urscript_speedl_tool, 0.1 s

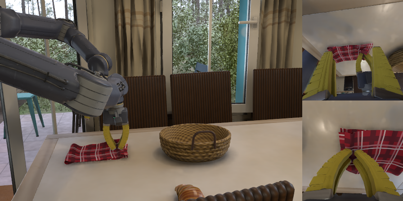R -141 435 1088, 0 100 0, -99 0 -12, 5. L -212 353 1204, 5 93 -36, 99 1 15, 100. Camera 1225, 0 22 97, 100 2 0

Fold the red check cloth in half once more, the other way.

speedl(in_tool([-0.054, -0.007, 0.009, 0.00, 0.00, 0.00]), a=5) # right
rq_move(240) # right
speedl(in_tool([0.000, 0.000, 0.000, 0.00, 0.00, 0.00]), a=5) # left
rq_move(24) # left
